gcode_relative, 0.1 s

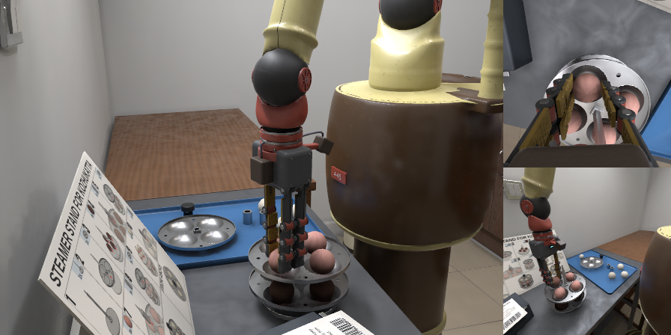R 484 274 115, 0 0 -100, 18 -98 0, 38. Camera 799 912 490, -37 -88 -31, -92 39 -2

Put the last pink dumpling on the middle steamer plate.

G91 G1 X0.0 Y0.0 Z0.0 A0.0 B0.0 C0.0 S33.7
